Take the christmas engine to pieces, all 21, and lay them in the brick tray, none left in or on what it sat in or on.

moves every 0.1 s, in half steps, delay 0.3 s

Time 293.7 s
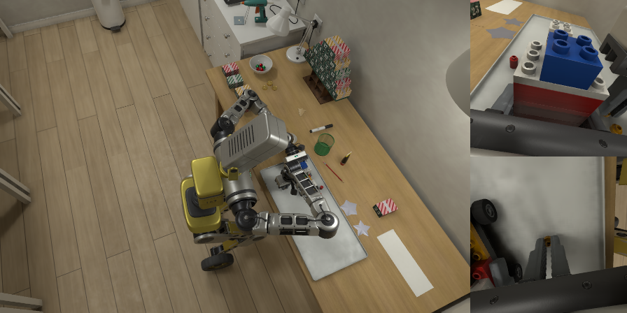C561 R570860405500600500407500462023e594792338 L594854414536531412408500462064e527825515

R500496500500500500521
R500476502
R502450504e494466498
R505426508
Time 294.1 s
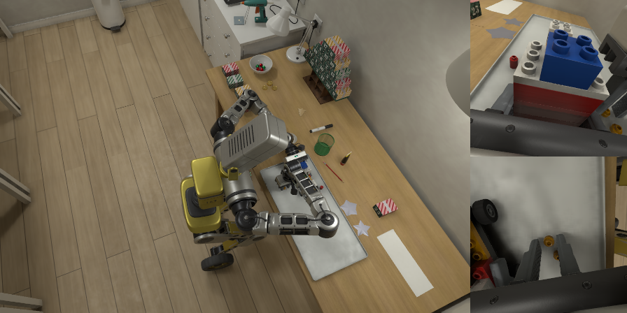C561 R570860405500600500407500462038e594792338 L594854414536531412408500462064e527825515

R511414515
R521408521
R530410528
R544420537
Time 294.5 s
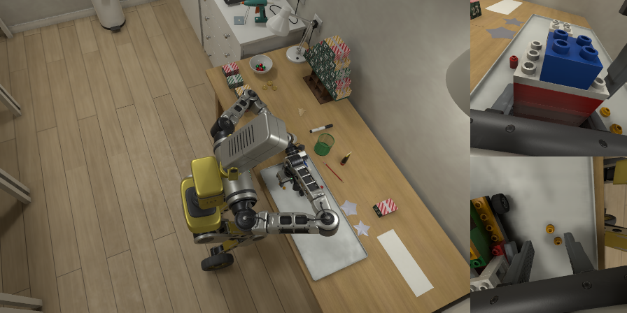C561 R571848406500600500407500462044e593786338 L594854414536531412408500462064e527825515

R553438545
R561470552
R563502554
R546532539502500500500
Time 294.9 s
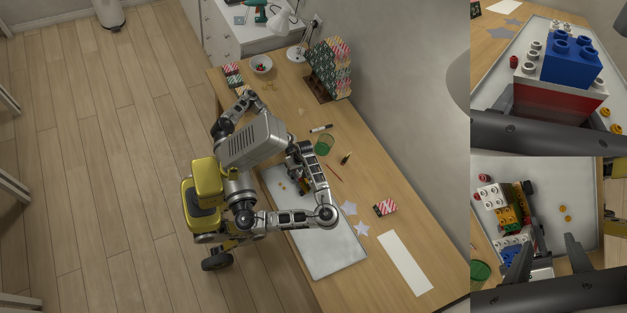C561 R579829413500600500407500462044e591778341 L594854414536531412408500462064e527825515

R525546520
R510542507
R502528502
R498514500
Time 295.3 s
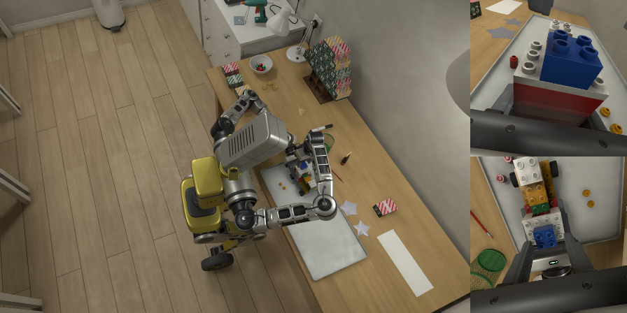C561 R590831423499600500407499462044e591779350 L594854414536531412408500462064e527825515

R500504498500500500500
hold
hold
R500500500500500500460
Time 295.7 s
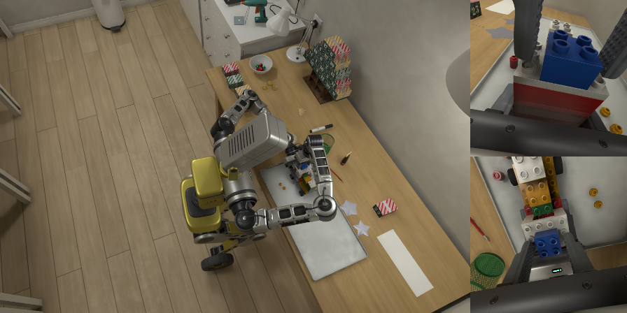C561 R590836423499600500408500462044e592783351 L594854414536531412408500462064e527825515

R500500500500500500460
R500500500500500500469
hold
R500500500500500498500
R498498500505500484500
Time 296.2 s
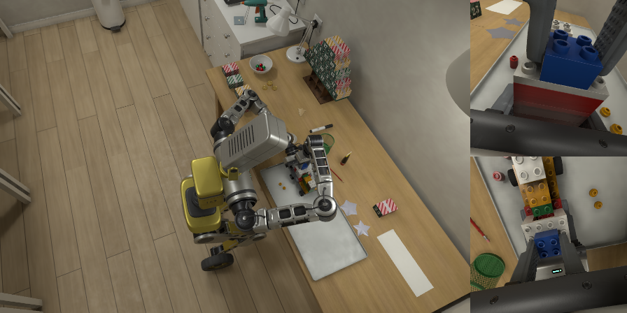C561 R591836423499600500408500462031e592783351 L594854414536531412408500462064e527825515

R496496500512500471500e493472480
R496494498514500465500
R496492500514500467500
R498482500507500480500
R498470500
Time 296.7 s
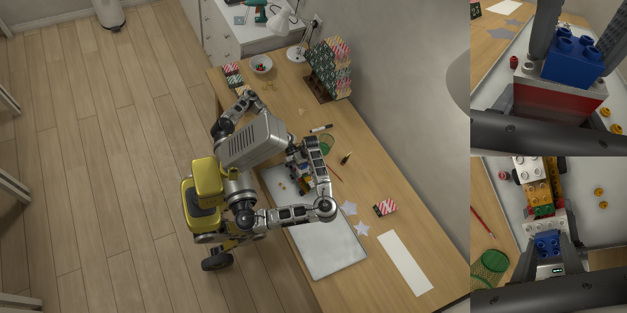C561 R590836423511599505408512462031e591780349 L594854414537531412408501462064e526826515

R500478500
hold
hold
R500500500
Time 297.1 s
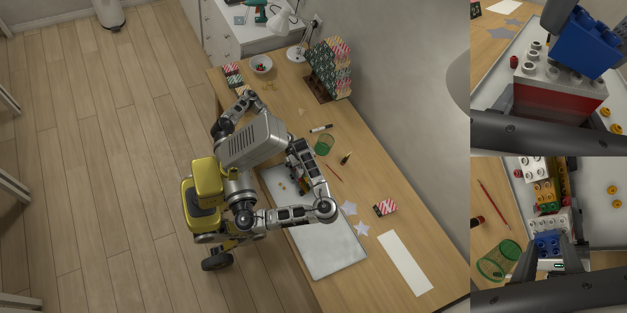C561 R590831423526596511411528464031e590775346 L594854414536531412408500462064e527825515

R498498496
R491488483500500502500
R482480465498500506500
R470496438495500514500
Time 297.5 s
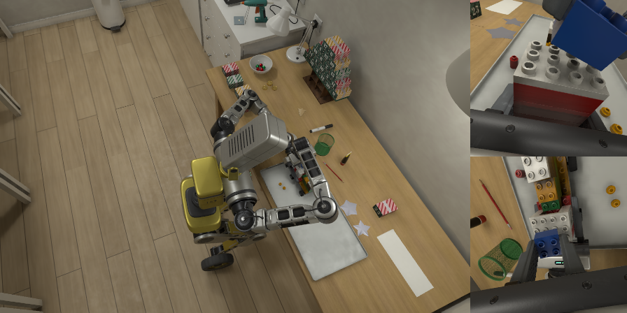C561 R590831423526596511411528463031e590775346 L594854414536531412408500462064e527825515

R463526420493500520500
R465554422491500521500
R472574436489500521500
R477586454489500521500
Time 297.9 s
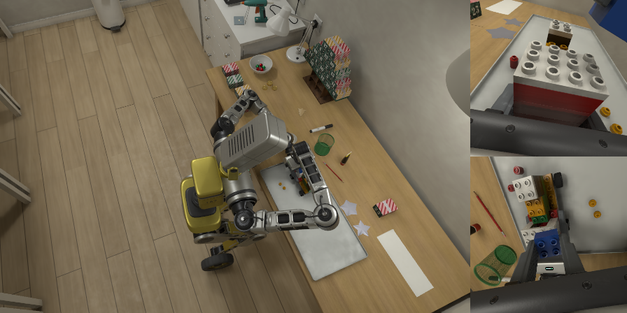C561 R585830413519598509410521463031e590774339 L594854414536531412408500462064e527825515

R482590469493500518500
R487578483495500512500e508540495
R494562494e506526504
R498544500
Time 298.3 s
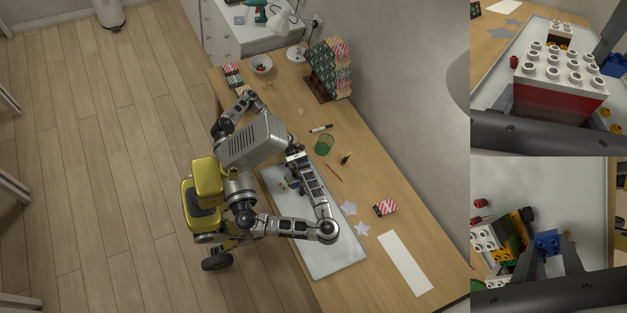C561 R579846400504600502408504462031e591784329 L594854414536531412408500462064e527825515

R500530500500500500500
R500516500
hold
hold
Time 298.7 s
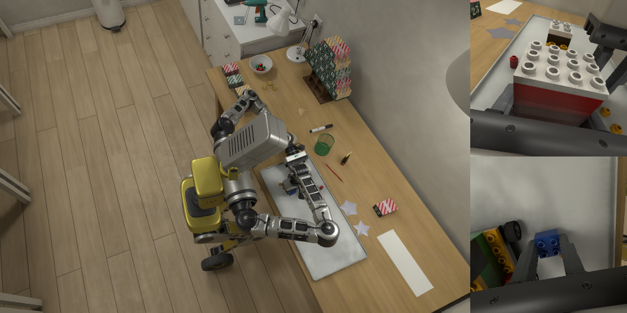C561 R578858399500600500408500462031e593791329 L594854414536531412408500462064e527825515

hold
R500498500500500500514
R500500500500500500508
R500500500
hold
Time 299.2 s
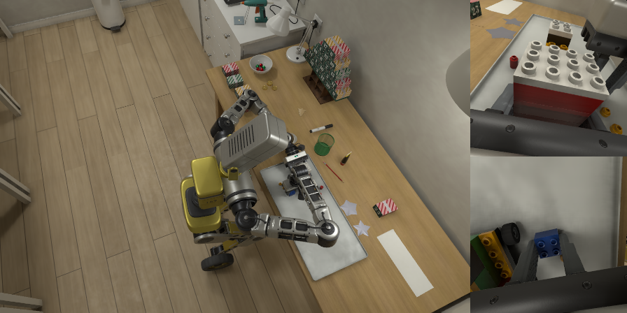C561 R578860399500600500408500462033e593792329 L594854414536531412408500462064e527825515

R500484502
R500456502
R503430510502500502500
R509414521506500502500
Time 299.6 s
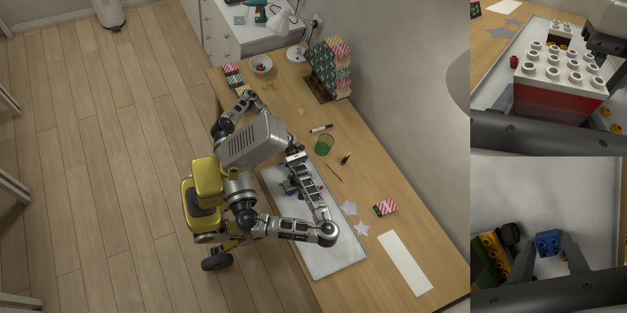C561 R578860399500600500408500462039e593792329 L594854414536531412408500462064e527825515

R520410535506500502500
R529414548506500502500
R540432565506500504537
R547456577506500504500e502484562
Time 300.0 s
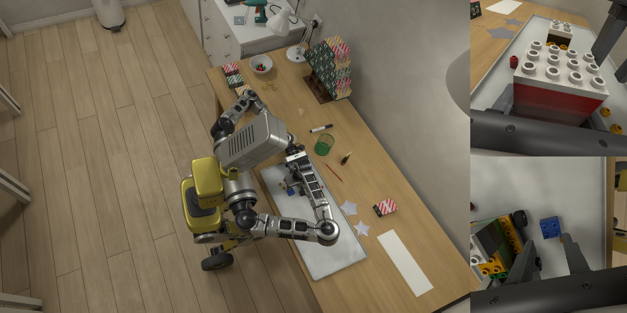C561 R579846401499600502407500462039e592786329 L594854414536531412408500462064e527825515

R544490569506500502500e502496556
R529528544
R515546521
R505540508
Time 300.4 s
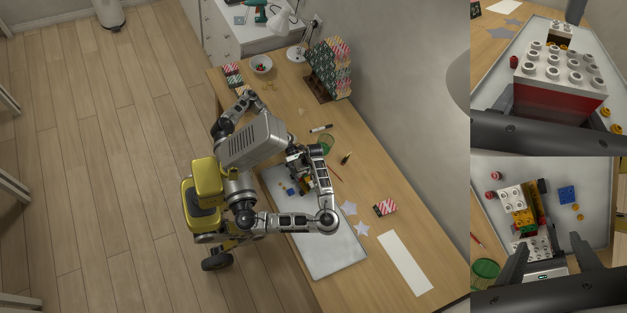C561 R587831415496600506407499462074e592781339 L594854414536531412408500462064e527825515

R502524500
hold
R500502500
hold
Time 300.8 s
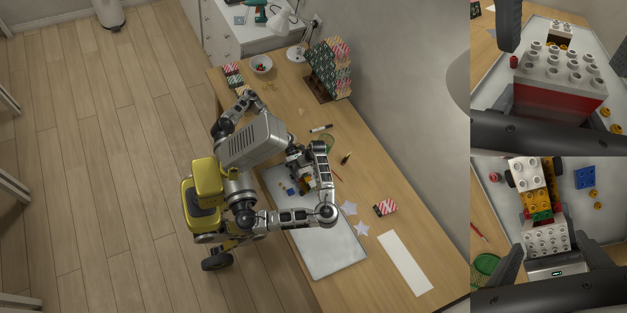C561 R591838421496600508408499462076e593784344 L594854414536531412408500462064e527825515

hold
R500500500500500500460
R500500500500500500460
R500500500500500500460
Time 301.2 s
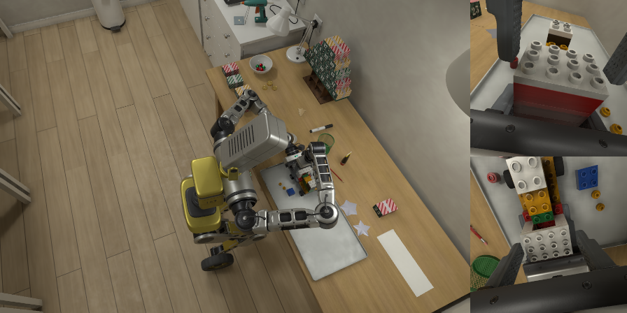C561 R591839421496600508408500462076e593785344 L594854414536531412408500462064e527825515

R498500500500500500490
R498498500504500492490
R498494498509500479490
R500492498514500467500
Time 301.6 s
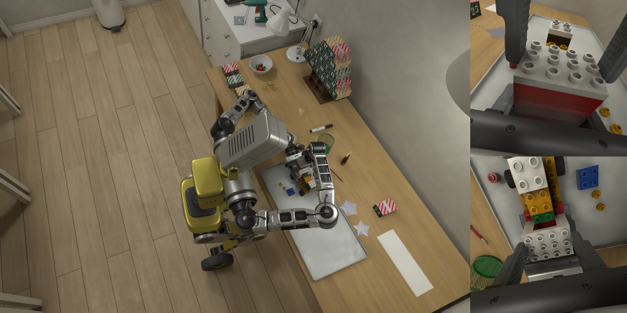C561 R591839421497600508407500462063e593785344 L594854414536531412408500462064e527825515

R502490498516500463500
R502484498512500473500
R504472500505500486500
R504468500
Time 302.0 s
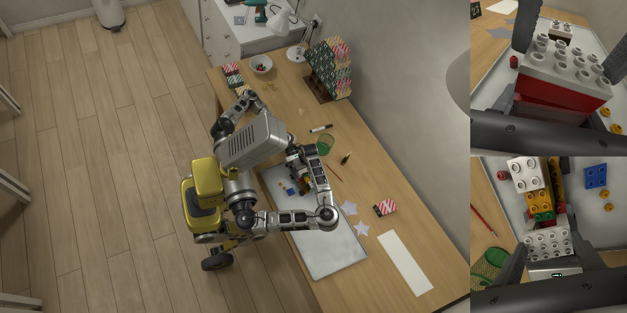C561 R591838421514598516409519463063e592782341 L594854414536531412408500462064e527825515

hold
hold
hold
R500498500
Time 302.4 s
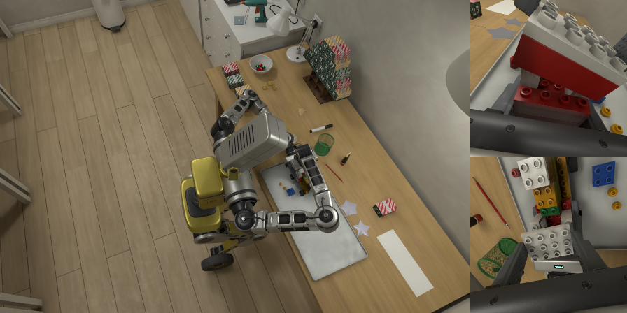C561 R591833420522596519411528464063e591778339 L595854414537531412408500462064e527825515

R500484500
R502470496
R512460473504502502500
R521458445508504506500
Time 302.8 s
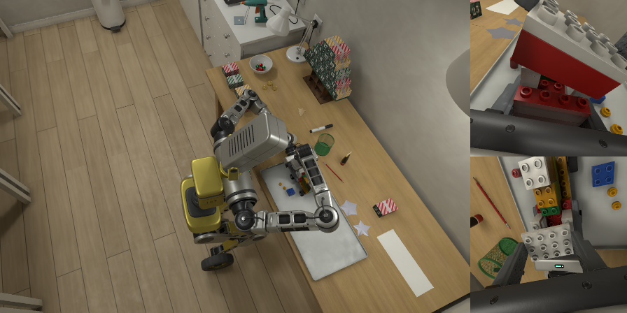C561 R591832420522596519411528464063e591778339 L595854414536531412408500462064e527825515

R529476422513504511500
R534500410515506515500
R538516406517506517500e469546386
R540524408517506517500e460548395
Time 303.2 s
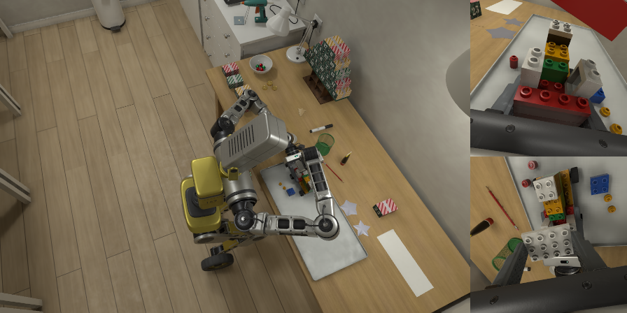C561 R594824412520595523410527466063e589777331 L594854414536531412408500462064e527825515

R536530408519508517500e450548401
R534532408519508517500
R534534410517506517500
R535540414517506517500
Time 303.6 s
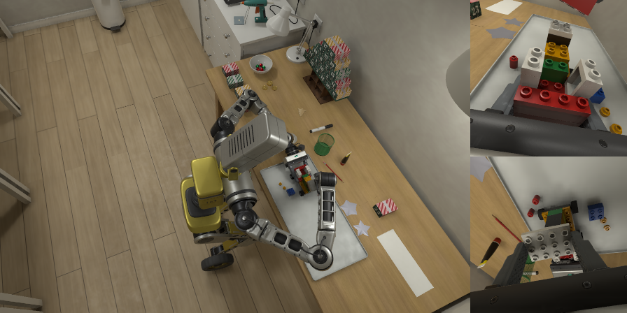C561 R602828392509593535405519474063e583786306 L594854414536531412408500462064e527825515

R535546416519508517500
R533554418517508517500
R533562422513506515500
R532566430509504511500
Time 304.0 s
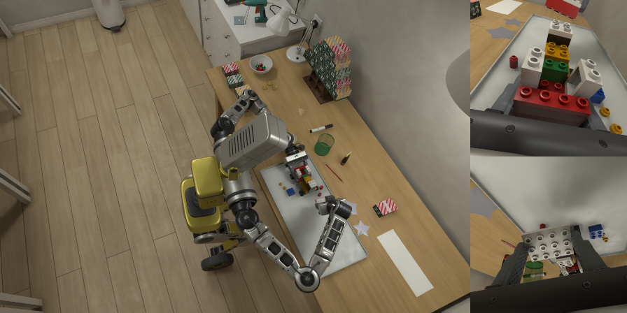C561 R610836373499588547402510481063e571796289 L594854414536531412408500462064e527825515

R527566446506504506500
R518562463504502502500
R509548481
R504532492502500500500
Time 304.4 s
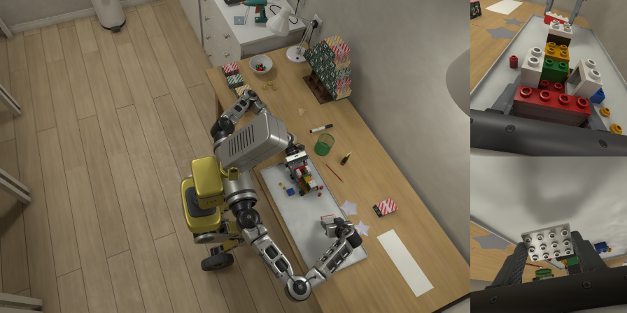C561 R617851355493582556401501486063e563804283 L594854414536531412408500462064e527825515

R502514498
R500504500
hold
hold
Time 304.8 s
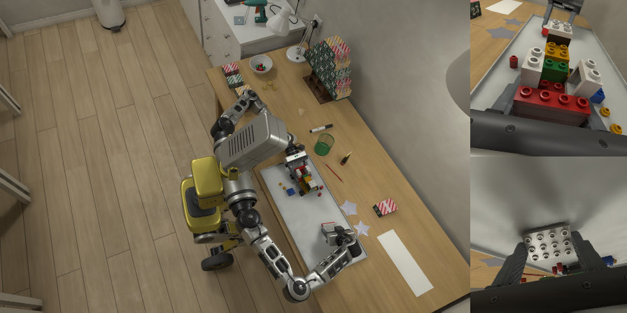C561 R619859353492581558401501486063e563806282 L594854414536531412408500462064e527825515

R500502500500500500514
R500502500500500500508
hold
hold
R500486498498500500500
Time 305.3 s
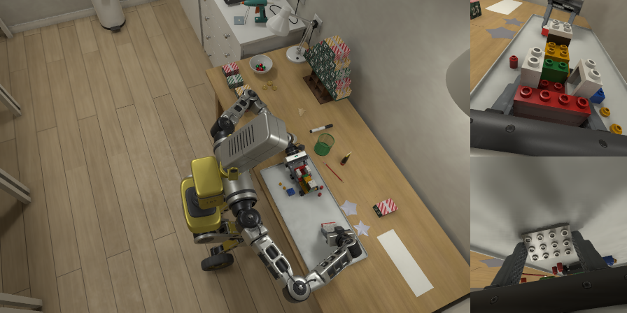C561 R619859353492581558401500486074e563806282 L594854414536531412408500462064e527825515

R499464492496498500500
R492448505490496497500
R480444537480492495500e519474513 Le500500500
R472446564472488492473
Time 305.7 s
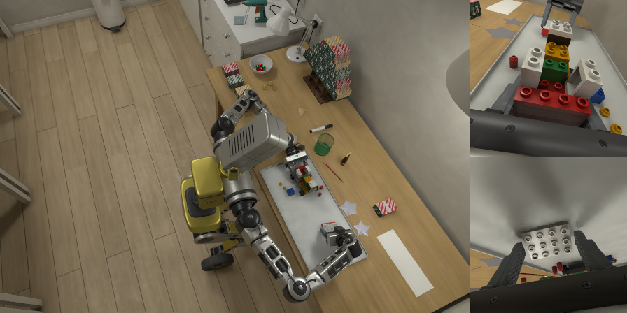C561 R619857352492582557401500486071e563806282 L594854414536531412408500462064e527825515

R469452576468488492500
R469460580468486492500
R469464582468486492500
R469466582466486492500
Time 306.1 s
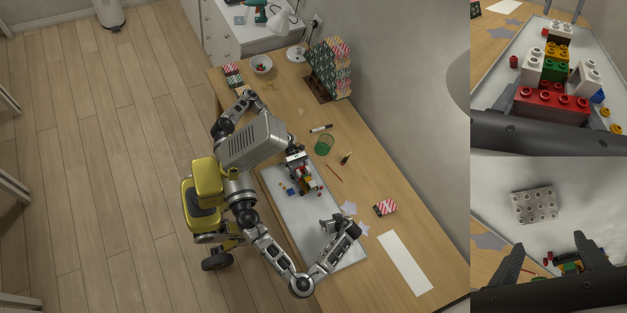C561 R614845361493590543402502479057e566801285 L594854414536531412408500462064e527825515

R469468582466486492500e560448596
R469474586470488492500
R468482590476490493500
R473496582482492495500
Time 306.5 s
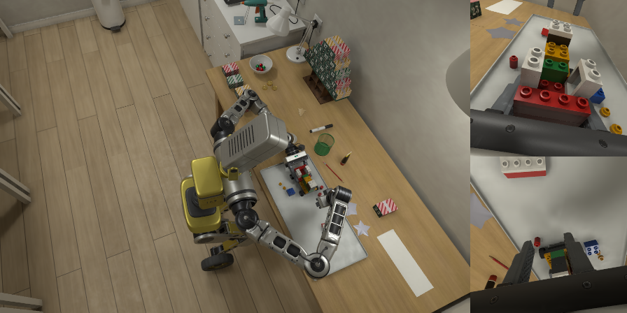C561 R607837379495598519405502468044e580793300 L594854414536531412408500462064e527825515

R480510567490494497500
R485522543496498500500
R493526518
R500520504500500500500
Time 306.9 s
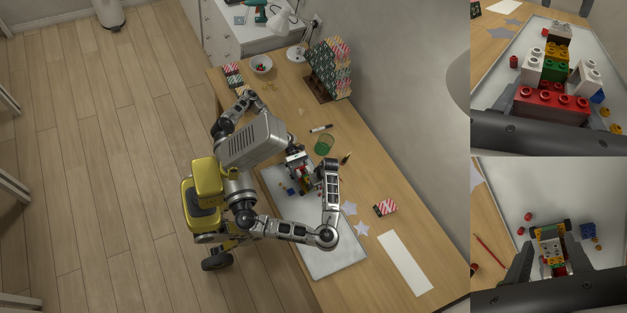C561 R601835397500600502408500462044e590785323 L594854414536531412408500462064e527825515

hold
hold
hold
hold
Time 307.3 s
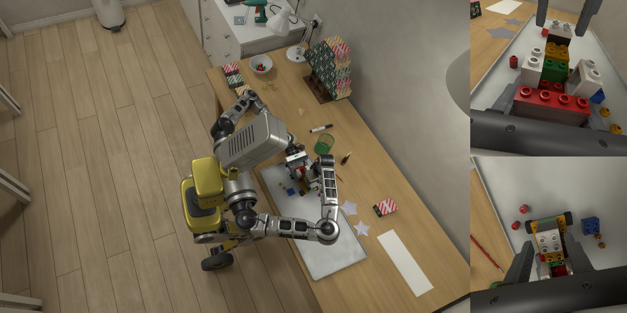C561 R600839401500600500408500461044e592786330 L594854414536531412408500462064e527825515

R498500498
R498502498502500500460
R500502498502500500460
R500502498500500500460
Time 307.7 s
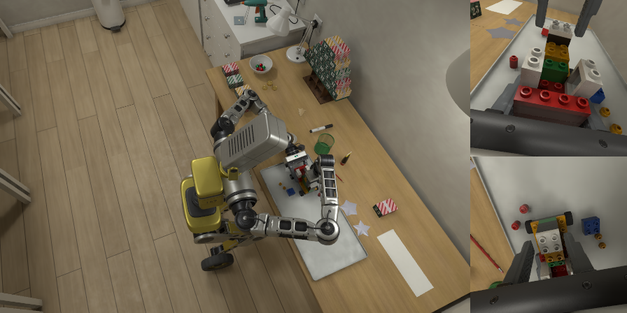C561 R600839401500600500408500461044e592786330 L594854414536531412408500462064e527825515

R500500500498500500490
R500500500500500498490
R498498500507500484490
R498496500512500471500
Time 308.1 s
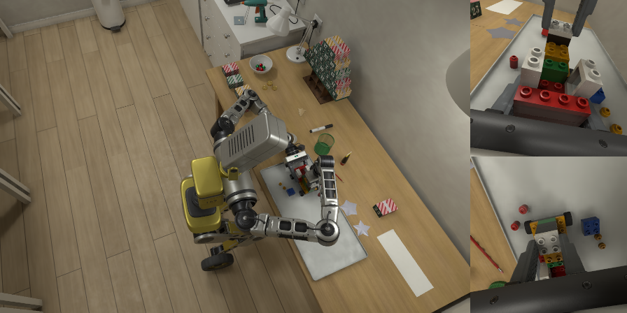C561 R600839401500600501408500461031e592786329 L594854414536531412408500462064e527825515

R500496500514500465500
R500494500514500467500e488484473
R500482498509502479500
R502470498
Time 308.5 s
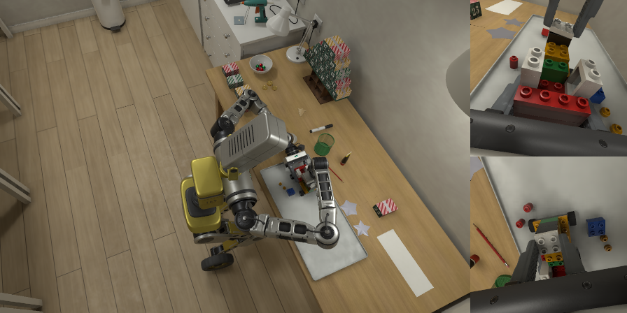C561 R599839401517598508409519462031e590785324 L594854414536531412408500462064e527825515

R502474500
hold
hold
hold
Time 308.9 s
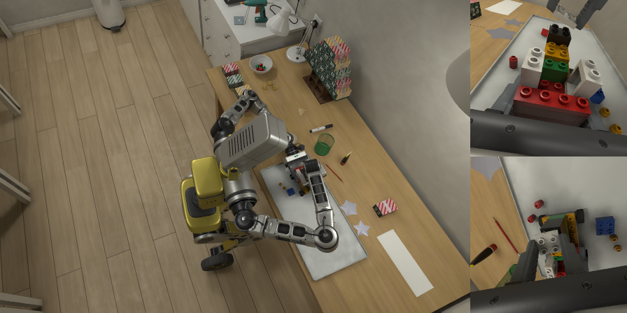C561 R600834401526596512411529464031e589782322 L594854414536531412408500462064e527826515

R487494477498498504500
R473494450495498510500
R464518432491500517500
R460550429488500525500
R464580442486500527500
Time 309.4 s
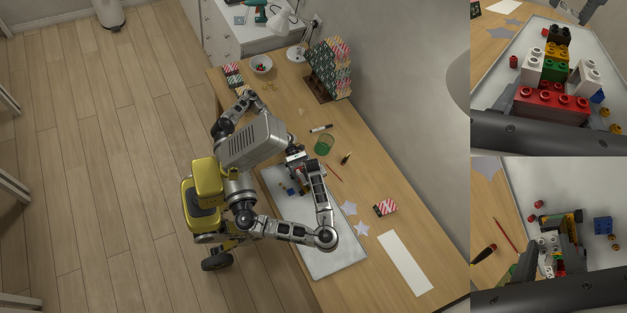C561 R598834399525596512411528463031e588781321 L594854414536531412408500462064e527825515

R473596458488500525500
R485592477491500519500e506538496
R495574490495500510500
R498552498
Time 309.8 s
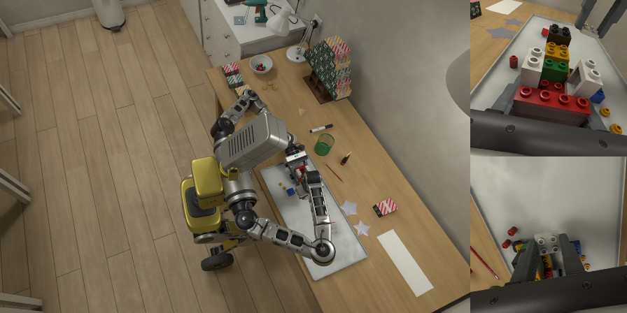C561 R591843385510599504408510461031e585787311 L594854414536531412408500462064e527825515

R498534500
R500516500500500500500
R500504500
hold
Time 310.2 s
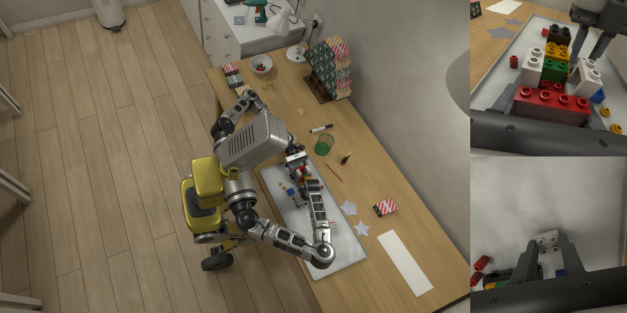C561 R589860382500600500408500461031e587795310 L594854414536531412408500462064e527825515

hold
R500500500500500500515
R500500500500500500513
hold
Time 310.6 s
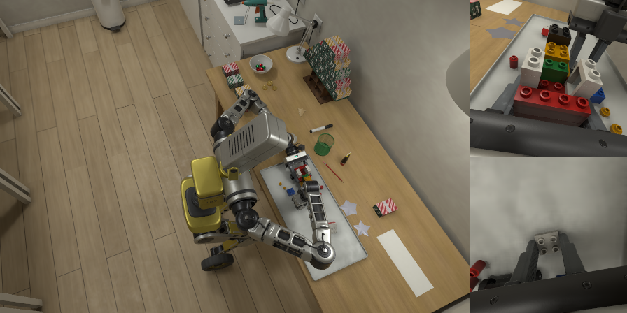C561 R588862382500600500408500461031e587796310 L594854414536531412408500462064e527825515

hold
R500486500
R502460500
R504434504
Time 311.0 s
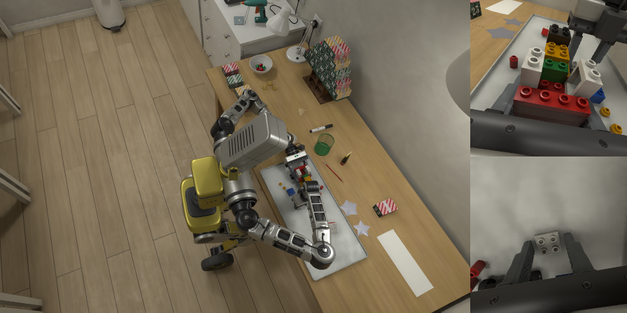C561 R588862382500600500408500461044e587796310 L594854414536531412408500462064e527825515

R507414510
R513408523
R520412539e507454541
R530436560500500502500e516464559
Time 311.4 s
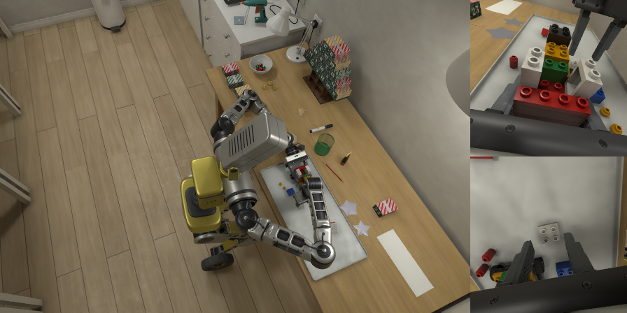C561 R589849383500600500408500461044e586790311 L594854414536531412408500462064e527825515

R541470575e521478573
R540508569e522500567
R527536544
R515544521
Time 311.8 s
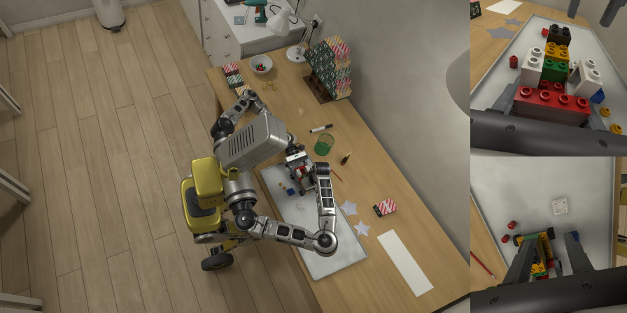C561 R594835393500600500408500461044e588784318 L594854414536531412408500462064e527825515

R505536508
R502522504502500498500
R500510500
hold
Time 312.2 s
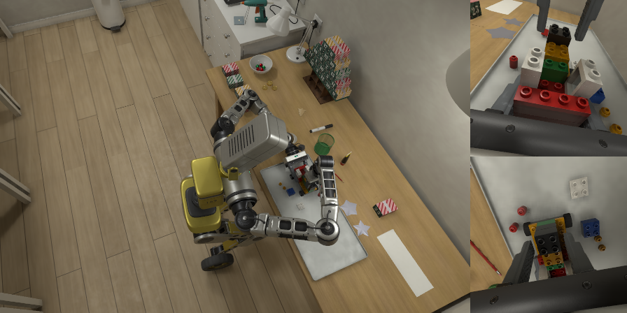C561 R600842401499600500408499461044e592786329 L594854414536531412408500462064e527825515

hold
hold
R500500500500500500460
R500500500500500500460
R500500500500500500469
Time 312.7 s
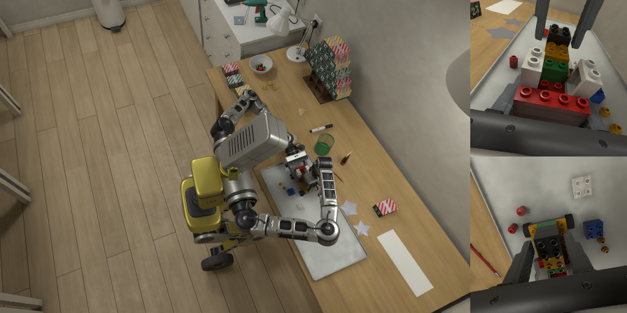C561 R600843401500600501408500461044e592787329 L594854414536531412408500462064e527825515

hold
R500500500502500492500
R500496500509500479500
R498496498514500467500
